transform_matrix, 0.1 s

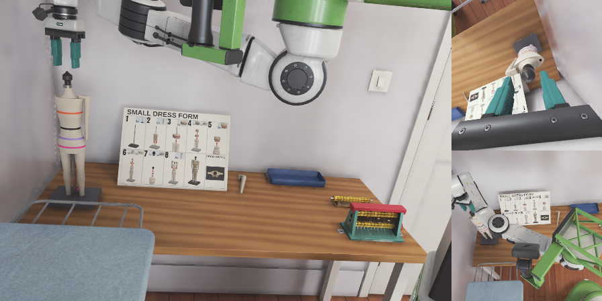R 1016 81 472, -1 4 -100, 91 42 0, 46. Base. Camera 48 711 683, 48 -79 -38, -82 -56 10
matrix: -0.415 0.910 -0.013 1.016 0.909 0.415 0.037 0.081 0.039 0.003 -0.999 0.472; gripper: 0.046
base: 0.000 0.000 0.000

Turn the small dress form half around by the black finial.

matrix: -0.493 0.870 0.002 1.019 0.870 0.493 0.007 0.080 0.005 0.005 -1.000 0.470
